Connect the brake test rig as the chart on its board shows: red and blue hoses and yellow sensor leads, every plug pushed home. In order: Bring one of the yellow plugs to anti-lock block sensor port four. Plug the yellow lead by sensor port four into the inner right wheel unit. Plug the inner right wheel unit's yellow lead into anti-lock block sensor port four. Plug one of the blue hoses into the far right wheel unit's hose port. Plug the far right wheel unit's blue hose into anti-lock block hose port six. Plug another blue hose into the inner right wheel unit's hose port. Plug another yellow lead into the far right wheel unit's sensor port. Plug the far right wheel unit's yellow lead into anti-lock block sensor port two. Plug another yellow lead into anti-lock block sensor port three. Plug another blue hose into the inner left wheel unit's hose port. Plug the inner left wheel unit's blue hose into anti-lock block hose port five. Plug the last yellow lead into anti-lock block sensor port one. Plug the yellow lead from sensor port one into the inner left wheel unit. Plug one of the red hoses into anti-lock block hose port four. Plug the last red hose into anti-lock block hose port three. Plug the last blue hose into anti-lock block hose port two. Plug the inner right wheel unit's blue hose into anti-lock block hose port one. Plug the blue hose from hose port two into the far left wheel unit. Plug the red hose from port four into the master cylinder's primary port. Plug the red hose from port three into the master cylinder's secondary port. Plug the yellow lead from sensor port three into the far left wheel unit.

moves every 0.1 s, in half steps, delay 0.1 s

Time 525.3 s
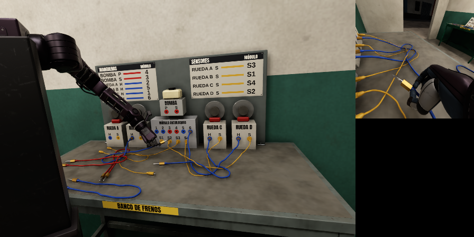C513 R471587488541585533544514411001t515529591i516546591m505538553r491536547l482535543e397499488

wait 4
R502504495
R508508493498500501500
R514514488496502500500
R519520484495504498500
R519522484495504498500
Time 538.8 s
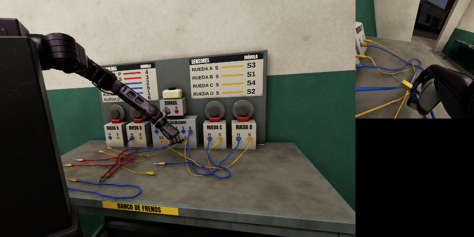C513 R498582476533591525560501420001t514528591i516546591m505538552r492536547l482535543e417501489

R502500510498472501500
R503500512498472501500e540470499
R502498516500472500500e525486498
R502498521500472500500e514494498
R503498523501472502500e514498497
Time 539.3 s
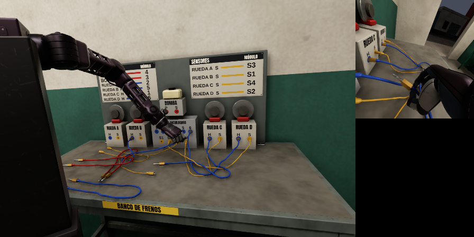C513 R498582480526591531578500437002t515528591i516546591m505538552r492536547l482535543e427491489

R505498524501472502500
R505498524500472500500
R506498526500472500500e512502497
R503500529500472500500
R501502534498472501500
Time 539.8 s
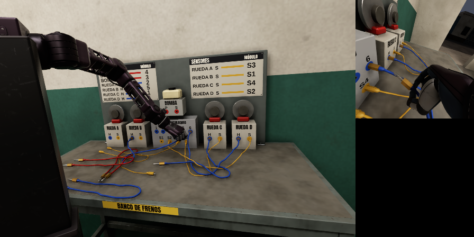C513 R500582487517592537591501457002t515528591i516546591m505538552r492536547l482535543e429491489

R500502537498472501500
R501502539498472501500
R500502532500476500500t501508496i501493496e507508497
R500502526500482500500i501494497e501510497
R497500514t500509496i501493496
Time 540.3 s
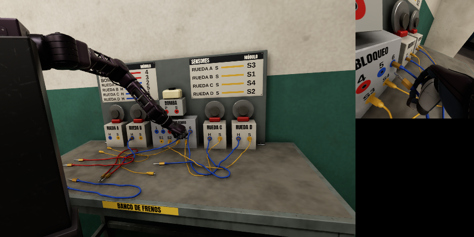C513 R500583496508592538598501479002t515528591i516545591m505538552r492536547l482535543e431492488

Rt500508497i501494497
hold
hold
R499500498499496498500
R500500500497494497500
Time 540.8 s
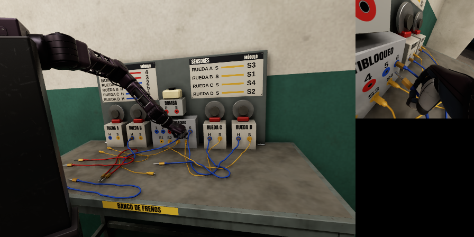C513 R500583497507592538598501481002t515528591i516546591m505538552r492536547l482535543e431492488

R501498502497492497500
R502498504496490495500
R502498504495488493500
R502496504495488493500
R501496502495488493500
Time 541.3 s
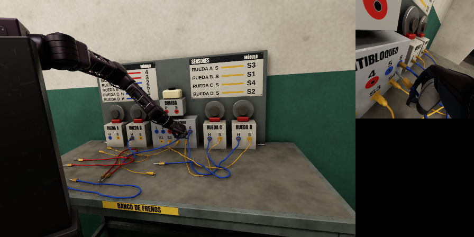C513 R501583498508593535599496489002t515528591i516546591m505538552r492536547l482535543e429495488

R501498502495488493500
R501498502495486493500
R501496502495488493500
R501498502496490495500
R498498501498492496500
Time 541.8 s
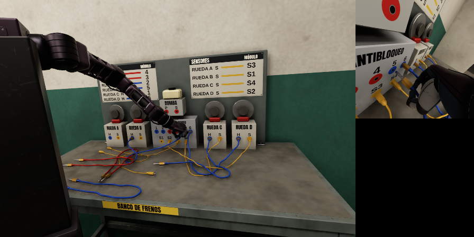C513 R501583499509594532600490500002t515528591i516546592m505538552r492536547l482535543e427498488

R498498501
hold
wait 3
R499498498
R500496500
hold
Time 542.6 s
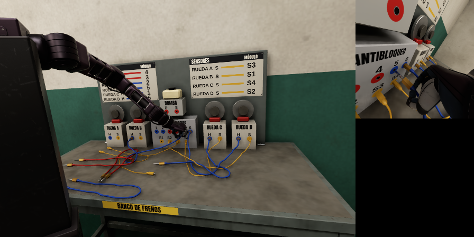C513 R502583500509594532599489503002t515528591i516546592m505538552r492536547l482535543e426499488

R498498501
R499498503
R499498503
hold
R500498500
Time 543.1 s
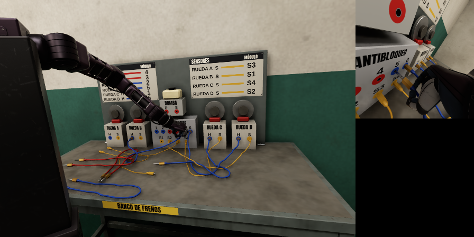C513 R502583501509594532599489503002t515528591i516546592m505538552r492536547l482535543e426498488

R501498502
R499498503
R499498503
hold
R498500501
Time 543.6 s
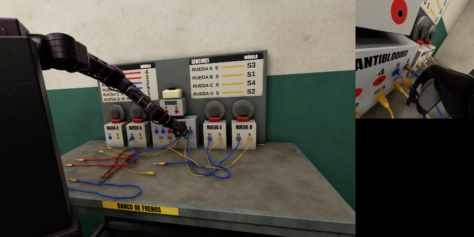C513 R502582502509594532599489503002t515528591i516546592m505538552r492536547l482535543e426498488

R498500501
hold
R499498498
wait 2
R499496498
R500494500
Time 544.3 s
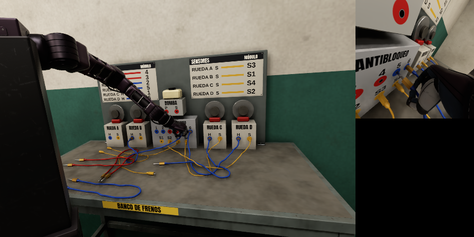C513 R502583502509594532599489503002t515528591i516546592m505538552r492536547l482535543e426498488

R502494499
R503494501
R501494502
R501496502
R501498502
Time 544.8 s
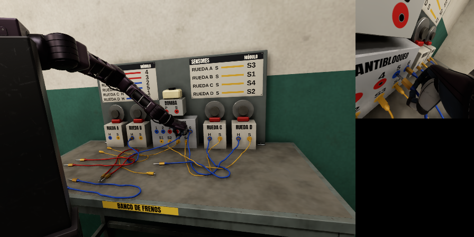C513 R502582503509594532599489503001t515528591i516546592m505538552r492536547l482535543e427498488

R499498503
hold
R499498503
R501498502
R502498504
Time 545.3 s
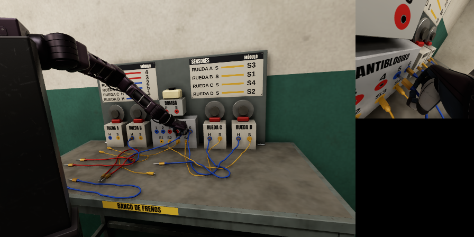C513 R503582503509594532599489503001t515528591i516546592m505538552r492536547l482535543e427497488

Rt500508496i501493496
Rt501510495i502492495
R499498503t501511494i502490494
Rt501513494i502489494
R496498502t501515492i501487492
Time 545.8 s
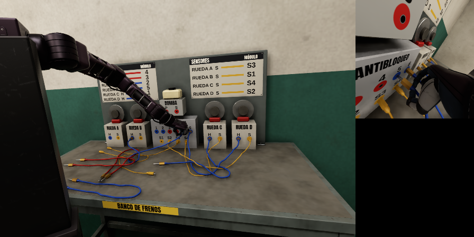C513 R503581503509594532599489503002t516528591i517546592m505538552r492536547l482535543e428497488

hold
hold
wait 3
R498500501502504499500
R497500499506508498500
R497500499507510497500
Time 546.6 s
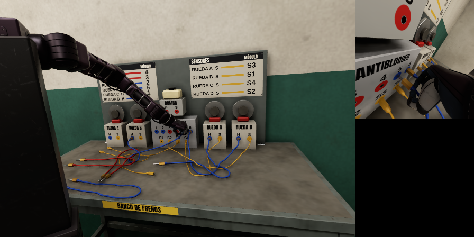C513 R503582504510594532599489502001t515528591i516545592m505538552r492536547l482535543e427498488

R498500501510510498500
R496500502510510498500t501511495i502491495
R496502502507510497500t501512494i502489494
R496502502507510497500t502514493i503488492
R496500502507510497500t502515492i503487491
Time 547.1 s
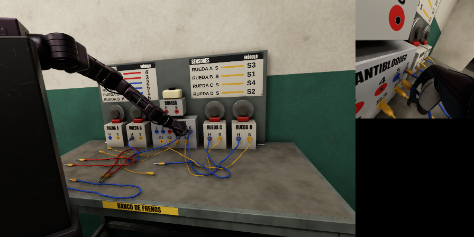C513 R502582504515591538599487492001t514529591i516545592m505538552r492536547l482535543e424501488

R498500501506506498500
hold
hold
hold
R500498504t502516491i503486490
R499498509
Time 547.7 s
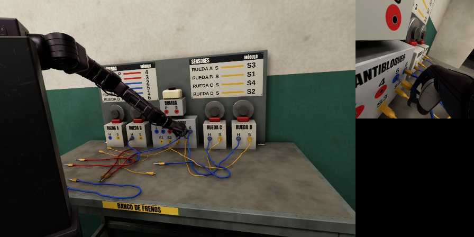C513 R502582504518590541598486487000t514529591i516545592m505538552r492536547l482535543e422503487

Rt503516491
Ri503485490
hold
hold
hold
R499498507
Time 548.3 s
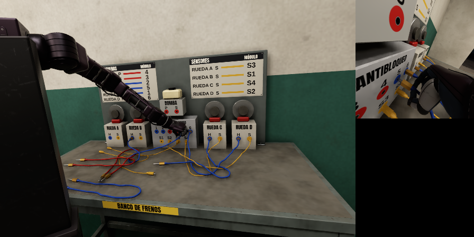C513 R502582505518590540598486487000t514529590i516545592m505538552r492536547l482535543e422503487

R500498511
hold
R499500507
hold
hold
hold
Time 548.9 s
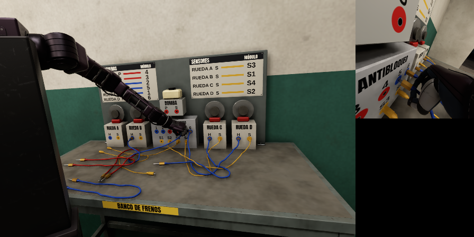C513 R503582506518590540598486487000t514529590i516545592m505538552r492536547l482535543e422503487

R500500511
R500500515
hold
hold
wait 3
R498500516
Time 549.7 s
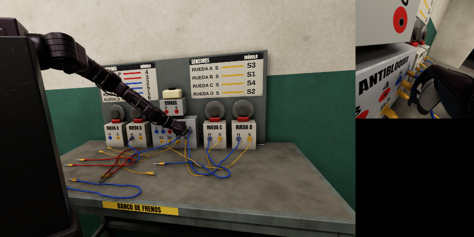C513 R503582506518590540598486487000t514529590i516545592m505538552r492536547l482535543e422503487

R497500520
R499500520
hold
hold
hold
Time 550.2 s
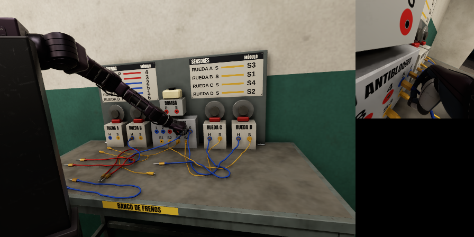C513 R503582508518590540598486487000t514529590i516545592m505538552r492536547l482535543e422503487

hold
R496500512
R495500515
hold
R496500512
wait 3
R497500514
R498500516
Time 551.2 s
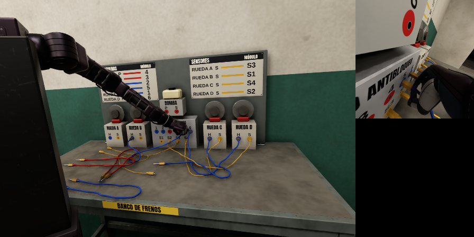C513 R503582509518590540598486487000t514529590i516545592m505538552r492536547l482535543e422503487

hold
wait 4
R496500512
R495500509
R495500504
R494500500
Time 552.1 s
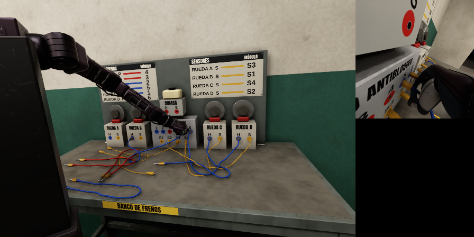C513 R503582509518590540598486487000t514529590i516545592m505538552r492536547l482535543e422503487

R493500499
R494500496
R494500496
R494500496
R494500496
hold
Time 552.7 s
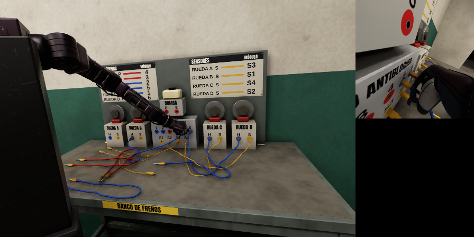C513 R503582508518590541598486487000t515530590i516546592m505538552r492536547l482535543e422503487

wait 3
Rt502514492i503487491m500500501l500500501
R497498497t501507496i501495495m500499504r500499503l501499503
Rt500498500i499505499m500500506l501498506
R497500497t500495500i499508500m500499505r500498507l500499504
Rt500495500i499508500
Rm500500502l500500501
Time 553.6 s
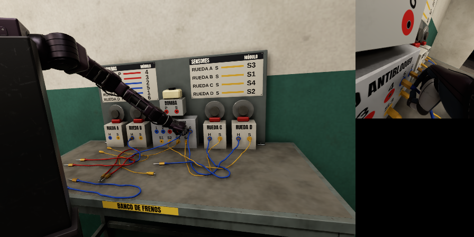C513 R503582508518590540598486487005t515527590i515552591m506537558r492534552l482533548e422503487

R499498498i500501500m500500504r500500502l500499502
hold
hold
R497482493t499496500i499503500
R494464485
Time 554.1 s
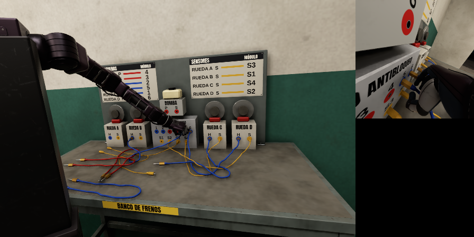C513 R503582508518590540598486487009t515524590i515554592m506537562r492534555l482532549e422503487

R486456471502492506500
R473460455502482510500i500501500e523434514
R456468440502476514500e525438509
R441476435502474516500e515454505
R434484445502474516500e508470503
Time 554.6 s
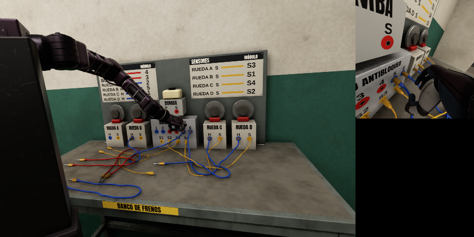C513 R496573498507590543600493499014t514521590i514557592m506537562r492534555l482532550e424490490

R433492456503472512500e501488502
R434496471501474508500
R434500481502474504500
R433504488501476502500e451532501
R427504491500476500500e428546497
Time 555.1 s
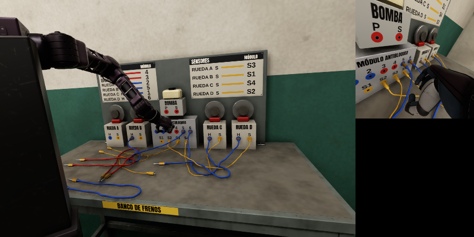C513 R480571490490589544598500521014t514521590i514557592m506537562r492534555l482532550e421487491

R423502497500476500500e413552492
R418500501503474501500e408550486
R413502505503476501500e416534484
R411504508503476501500e428514486
R408508512501476502500e432504487
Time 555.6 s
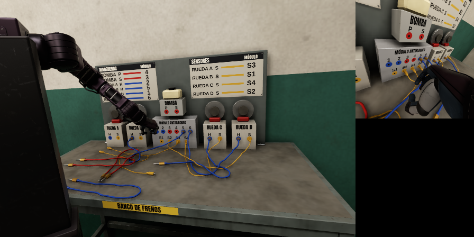C513 R459572490481589541591500541014t514521590i514557592m506537562r492534555l482532550e400498489

R408508513501476502500e433498484
R421508513500480500500e444496484
R439506510502486499500e458496487
R465504505
hold
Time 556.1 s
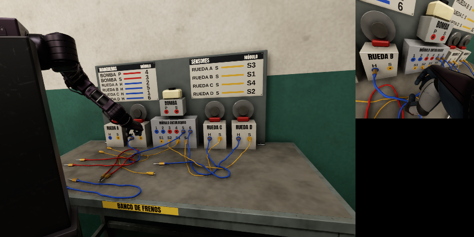C513 R440574493474589538583500556014t514521590i514557592m506537562r492534555l482532550e385498485

R499500498500498500500
hold
R499498498
R490498502500498500500
R475500508501496502500
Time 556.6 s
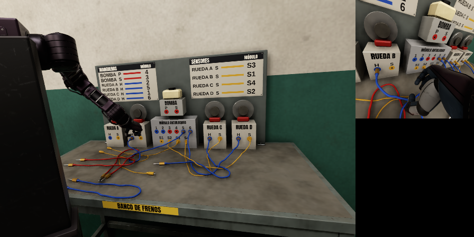C513 R440574494474589538582500557014t514521590i514557592m506537562r492534555l482532550e384498485

R457504515501490502500
R440508522501486502500e474480493
R429512527501484502500e469478493
R426514530503482501500
R426516530503482501500
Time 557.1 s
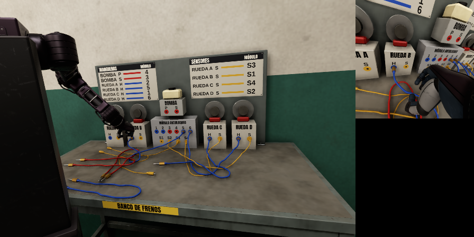C513 R427576499469588535576501565014t514521590i514557592m506537562r492534555l482532550e378495483

R426518530501482502500
R430522529501482502500
R433522527502482499500
R437522526502482499500
R436524528501482502500
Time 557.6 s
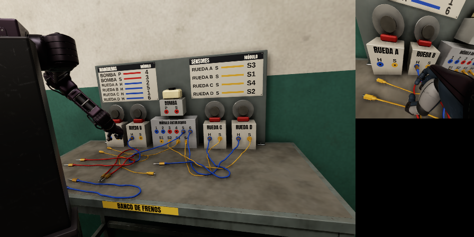C513 R409582507463588531565500576014t514521590i514557592m506537562r492534555l482532550e368495477

R437526530501482502500
R437528530501486502500
R437532530500488500500e490512487
R437536532500488500500e496516491
R447534528502490499500e499518492
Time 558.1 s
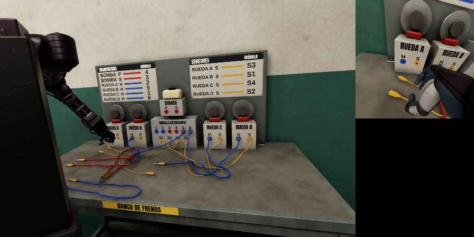C513 R393589515458587526554501584014t514521590i514557592m506537562r492534555l482532550e363498473

R459528521500492500500
R474518511500496500500
R488508503
hold
hold
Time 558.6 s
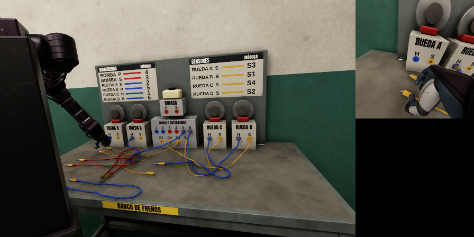C513 R386595519457587524550501586014t514521590i514557592m506537562r492534555l482532550e363501471

hold
R499502498
R500508500
R500510500
R500510500
R499510498
R501510497
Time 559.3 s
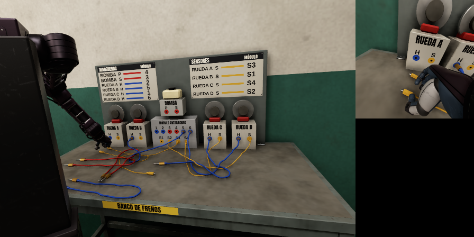C513 R386597520457587524550501586014t514521590i514557592m506537562r492534555l482532550e364503471

R502510499e510508504
R500510500502498499500
R498512501
R497512499
R499512498
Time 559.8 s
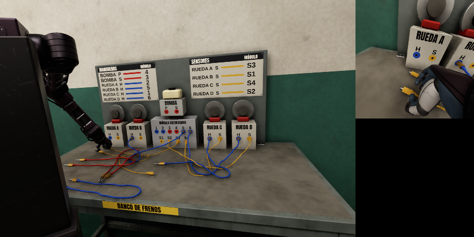C513 R386600520457587524550500587014t514521590i514557592m506537562r492534555l482532550e366506471

R499510498
R499510498
R499510498
R499508498
R500508500
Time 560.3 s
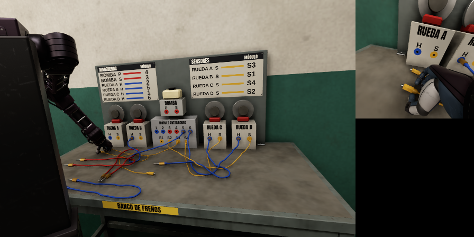C513 R386603520457587524549500587014t514521590i514557592m506537562r492534555l482532550e367508471

R499506498
R499506498
R499506498
R499504498
R498502496e507500506
